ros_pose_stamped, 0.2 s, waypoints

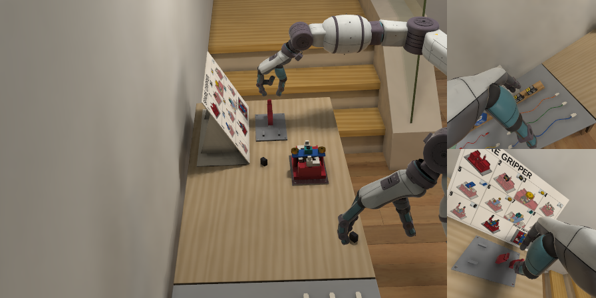R 802 -653 134, -1 -1 -100, 99 -15 -1, 19, tips 21 30 153, 23 85 155, 8 54 93. L 614 432 350, 0 0 -100, -100 0 0, 119, tips 21 14 152, 30 -130 154, 6 -130 154. Base. Camera 872 1467 1257, 5 -84 -54, -100 -2 -7
right_pose: {position: {x: 0.8022, y: -0.6531, z: 0.1344}, orientation: {x: -0.758, y: -0.652, z: 0.007, w: 0.002}}
right_gripper: {position: 0.0189}
right_thumb: {thumb_x: 0.0214, thumb_y: 0.0303, thumb_z: 0.1529}
right_index: {index_x: 0.0229, index_y: 0.0852, index_z: 0.1547}
right_middle: {middle_x: 0.0081, middle_y: 0.0541, middle_z: 0.0926}
left_pose: {position: {x: 0.6137, y: 0.4318, z: 0.3497}, orientation: {x: -0.707, y: 0.707, z: 0.000, w: 0.000}}
left_gripper: {position: 0.1190}
left_thumb: {thumb_x: 0.0214, thumb_y: 0.0135, thumb_z: 0.1519}
left_index: {index_x: 0.0299, index_y: -0.1296, index_z: 0.1536}
left_middle: {middle_x: 0.0058, middle_y: -0.1301, middle_z: 0.1545}
base: {forward: 0.0000, left: 0.0000, turn_left: 0.000}

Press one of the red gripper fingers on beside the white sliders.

right_pose: {position: {x: 0.8102, y: -0.6773, z: 0.1194}, orientation: {x: -0.720, y: -0.694, z: 0.002, w: 0.000}}
right_gripper: {position: 0.0185}
right_thumb: {thumb_x: 0.0215, thumb_y: 0.0301, thumb_z: 0.1529}
right_index: {index_x: 0.0228, index_y: 0.0851, index_z: 0.1546}
right_middle: {middle_x: 0.0080, middle_y: 0.0542, middle_z: 0.0928}
left_pose: {position: {x: 0.6138, y: 0.4320, z: 0.3496}, orientation: {x: -0.707, y: 0.707, z: 0.000, w: 0.000}}
